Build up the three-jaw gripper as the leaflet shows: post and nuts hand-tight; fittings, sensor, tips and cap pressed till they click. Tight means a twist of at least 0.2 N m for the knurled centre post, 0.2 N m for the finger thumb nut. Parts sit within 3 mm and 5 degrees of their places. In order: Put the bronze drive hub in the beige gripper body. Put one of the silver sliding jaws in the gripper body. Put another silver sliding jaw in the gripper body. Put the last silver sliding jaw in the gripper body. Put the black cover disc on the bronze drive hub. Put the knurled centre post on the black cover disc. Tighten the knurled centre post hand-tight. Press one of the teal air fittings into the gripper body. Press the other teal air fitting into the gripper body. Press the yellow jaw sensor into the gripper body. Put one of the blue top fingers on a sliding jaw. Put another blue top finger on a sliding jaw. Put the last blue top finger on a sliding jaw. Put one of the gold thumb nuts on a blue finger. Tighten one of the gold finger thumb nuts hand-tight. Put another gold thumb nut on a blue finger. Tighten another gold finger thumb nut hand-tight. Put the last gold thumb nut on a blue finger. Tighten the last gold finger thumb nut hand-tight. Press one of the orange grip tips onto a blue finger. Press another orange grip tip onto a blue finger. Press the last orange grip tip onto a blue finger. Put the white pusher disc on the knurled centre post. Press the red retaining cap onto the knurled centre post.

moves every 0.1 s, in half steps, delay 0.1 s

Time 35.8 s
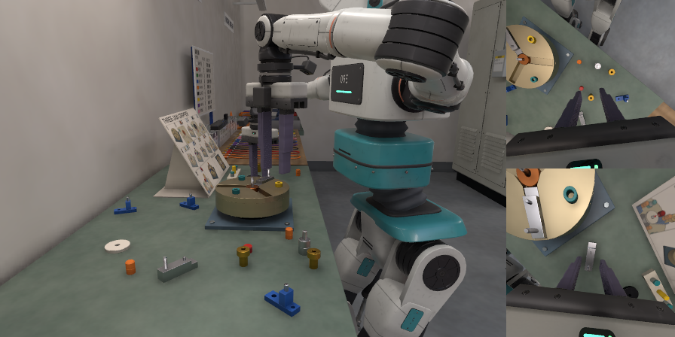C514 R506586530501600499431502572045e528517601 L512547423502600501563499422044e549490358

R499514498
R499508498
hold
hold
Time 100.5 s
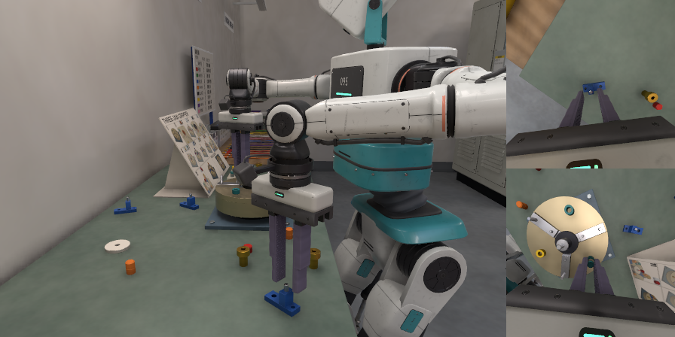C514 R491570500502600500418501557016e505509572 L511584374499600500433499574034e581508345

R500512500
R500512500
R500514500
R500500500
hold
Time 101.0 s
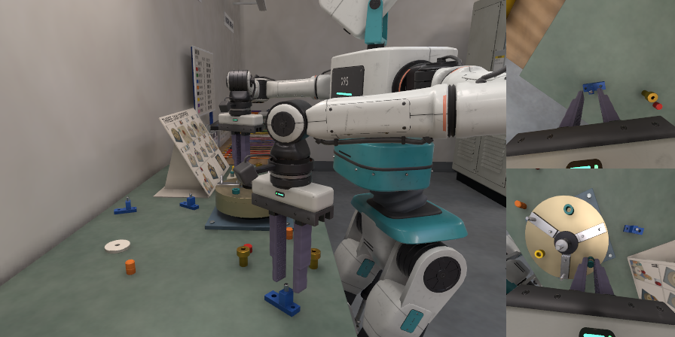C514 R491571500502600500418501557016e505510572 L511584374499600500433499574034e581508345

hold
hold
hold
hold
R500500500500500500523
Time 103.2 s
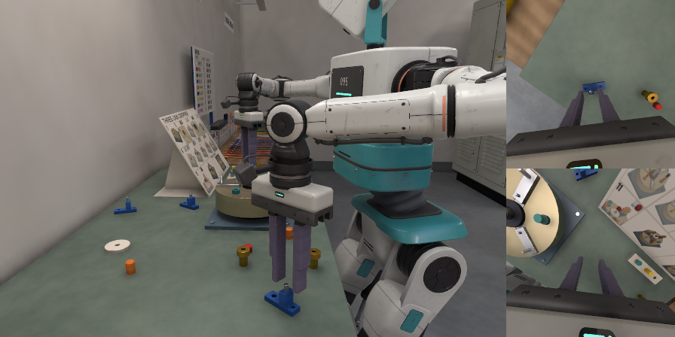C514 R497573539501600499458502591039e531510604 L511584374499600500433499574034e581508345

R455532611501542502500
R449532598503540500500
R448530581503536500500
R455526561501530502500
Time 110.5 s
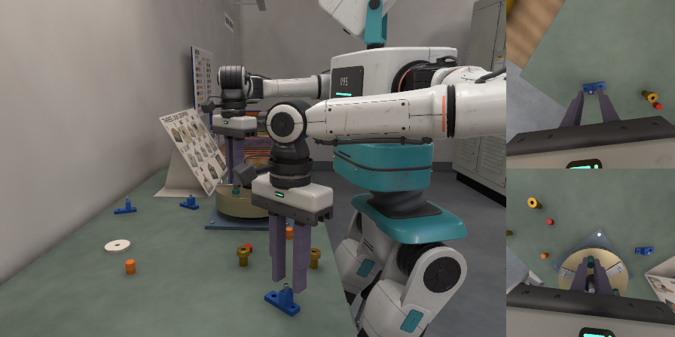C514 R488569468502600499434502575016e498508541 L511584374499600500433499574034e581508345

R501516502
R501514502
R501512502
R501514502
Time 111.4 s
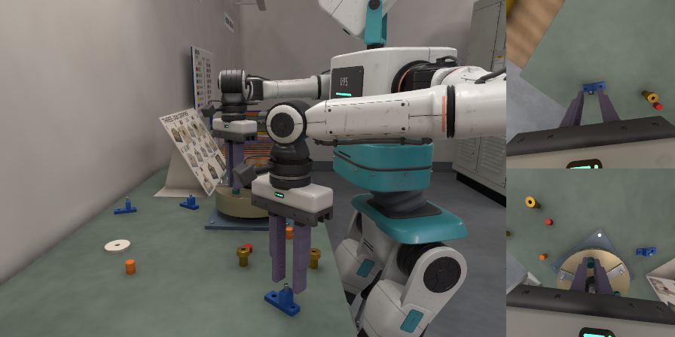C514 R488571468501600499434502575016e498509541 L511584374499600500433499574034e581508345

hold
hold
R501500502500500500520
hold
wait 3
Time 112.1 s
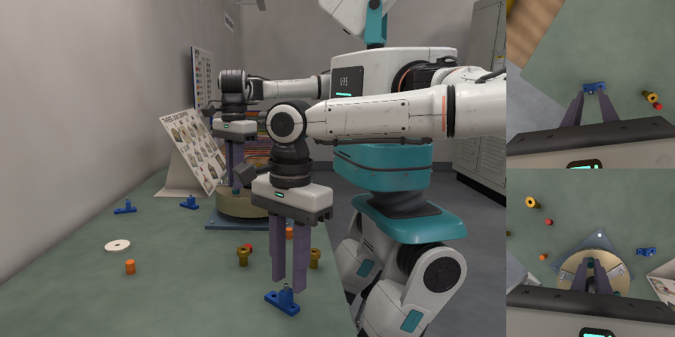C514 R489571468501600499434502575026e498509541 L511584374499600500433499574034e581508345

R500500500
R500498500
R500486500
R498474501
R498468507502506499500
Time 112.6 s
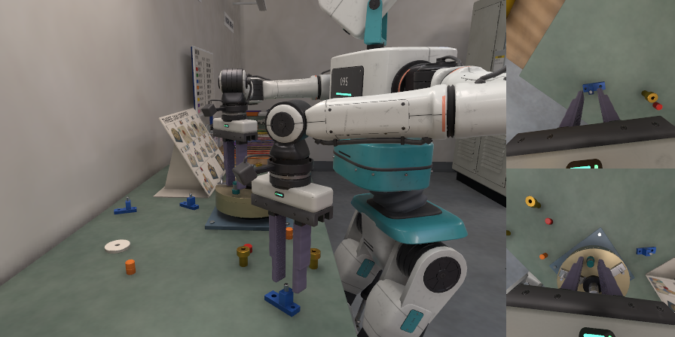C514 R489570468501600499434502575036e498509541 L511584374499600500433499574034e581508345

R500466518502512499500
R499466548500518500500
R496466579500524500500
R494472605500528500500
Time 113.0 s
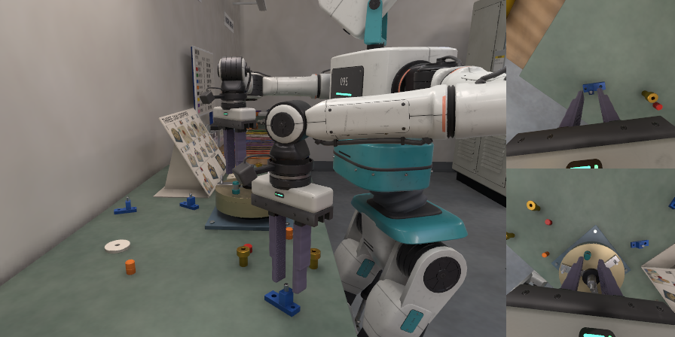C514 R488562476501600499443501582036e499505551 L511584374499600500433499574034e581508345

R493478619500530500500e524474613
R492484624502530499500e533472611
R492490624502528499500e541490604
R491500626502528499500e550504602
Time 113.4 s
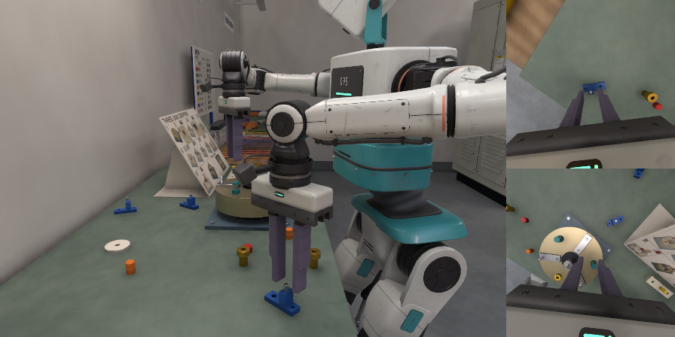C514 R487558498501600498460502592036e504501569 L511584374499600500433499574034e581508345

R492504627502528499500e560508602
R494510626502528499500e566508594
R494516626502526499500
R492522624502526499500
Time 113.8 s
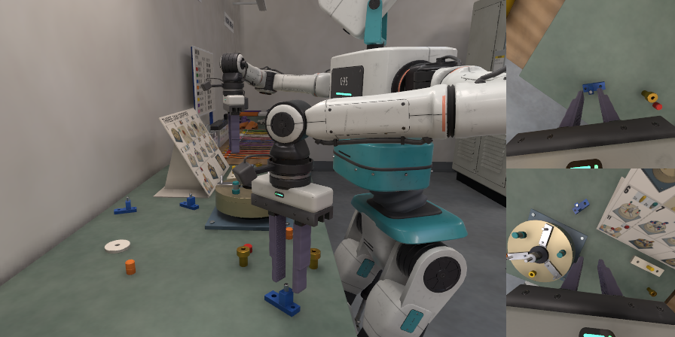C514 R486559528501600498483502598036e521503596 L511584374499600500433499574034e581508345

R493526621502526499500
R491534620503526500500
R491538620503526500500
R493544616500528500500
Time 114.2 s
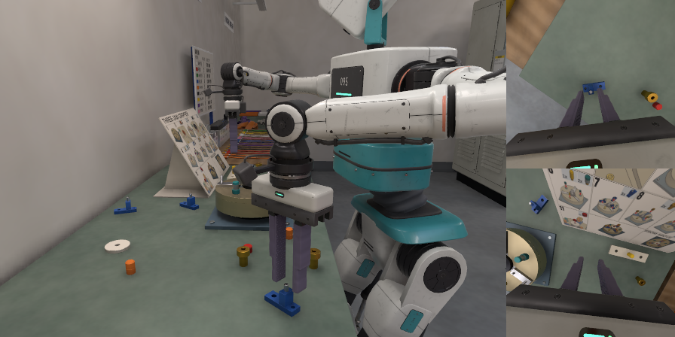C514 R484564551501600498500502600036e533506606 L511584374499600500433499574034e581508345

R492548611500528500500
R493550600503526500500
R494550586503524500500
R495540562501520502500
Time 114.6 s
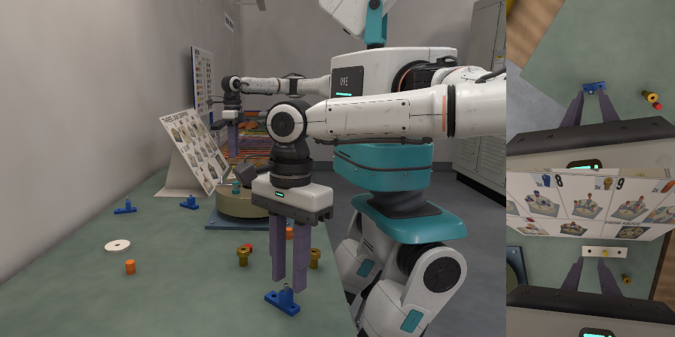C514 R483576578501600498523501597036e548508614 L511584374499600500433499574034e581508345

R497530539501516502500
R498522520501510502500
R498516507
R498510501500502500500
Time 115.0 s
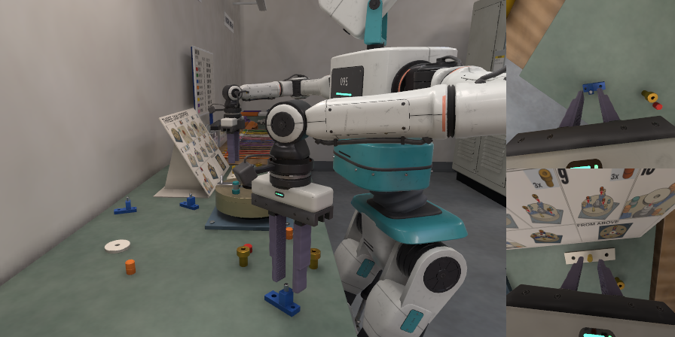C514 R483582585500600499532501595036e550509615 L511584374499600500433499574034e581508345

R500506500
R502504499
hold
R500500500
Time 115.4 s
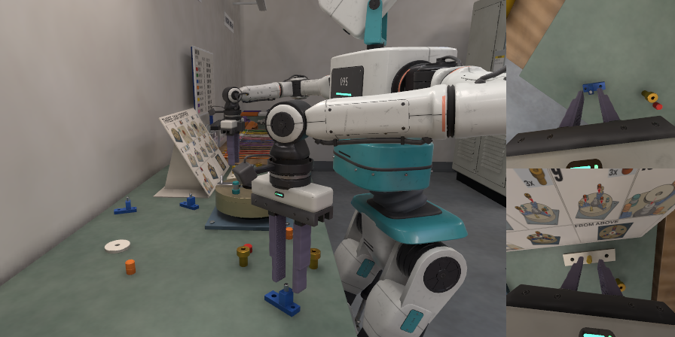C514 R482584585500600498533501594036e550509615 L511584374499600500433499574034e581508345

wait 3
R499502498
R499506496
R499508496
R499508496
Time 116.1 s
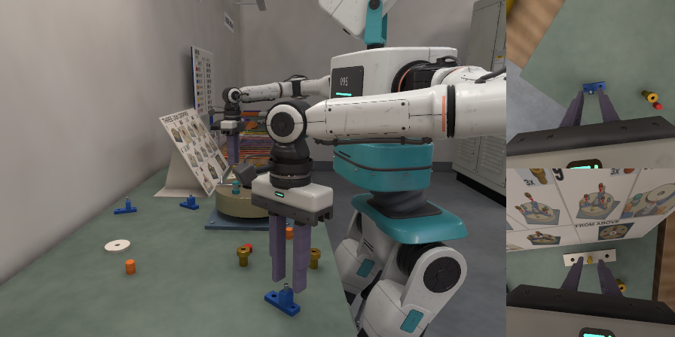C514 R482584585500600499533501594036e550509614 L511584374499600500433499574034e581508345

R499510498
R500510500
R500508500
R500508500
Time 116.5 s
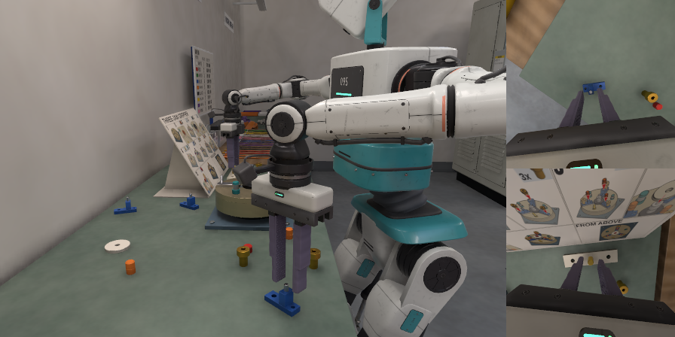C514 R482586584500600499533501594036e549509614 L511584374499600500433499574034e581508345

R500510500
R500510500
R500510500
R500510500
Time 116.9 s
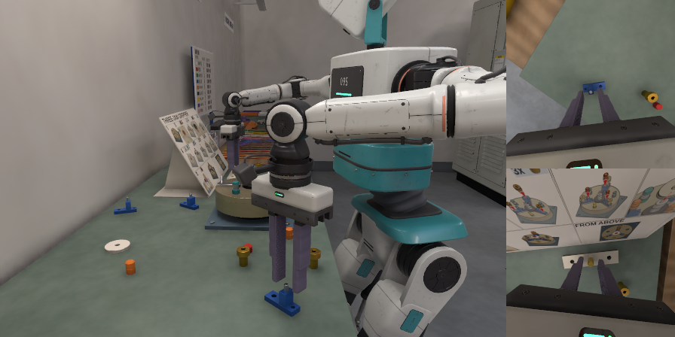C514 R482588584500600499533501594036e549510614 L511584374499600500433499574034e581508345

R500508500
hold
hold
hold
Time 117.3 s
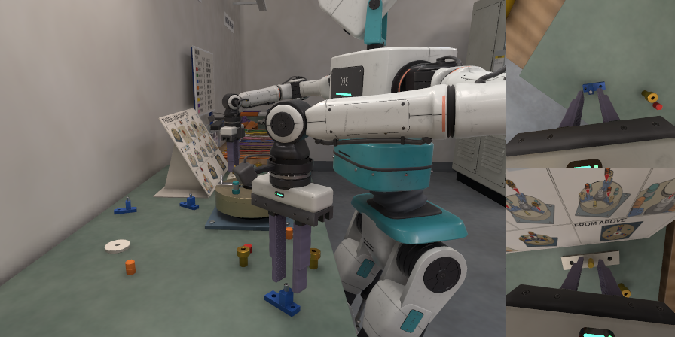C514 R482590584500600499533501594036e549510614 L511584374499600500433499574034e581508345

R500500500500500500465
hold
hold
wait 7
R500496500
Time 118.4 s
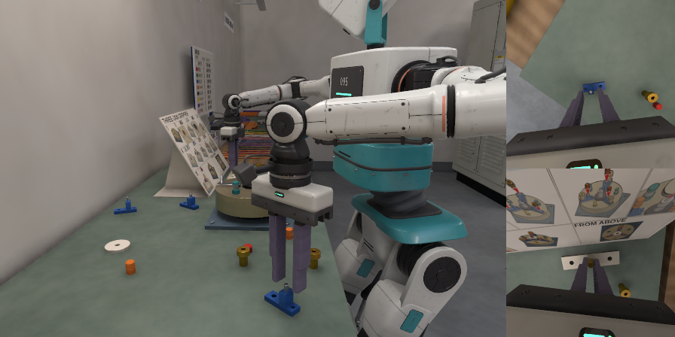C514 R482590584500600499533501594014e549510614 L511584374499600500433499574034e581508345

R500486500
R500476500500498500500
R499474496500494500500
R499474480500488500500
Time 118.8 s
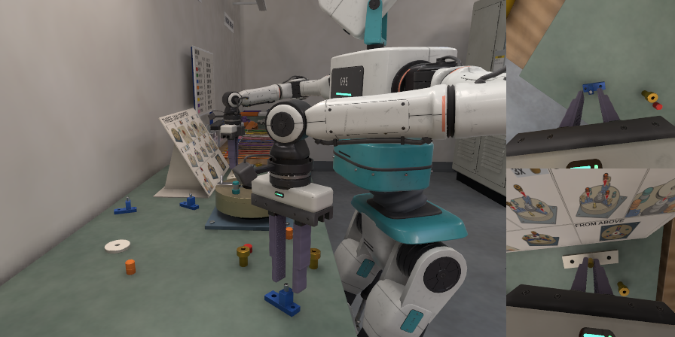C514 R482586584500600499532501595014e549509614 L511584374499600500433499574034e581508345

R497474450500478500500
R498474420502468499500
R500474398502464499500
R507472384500464500500e441496471
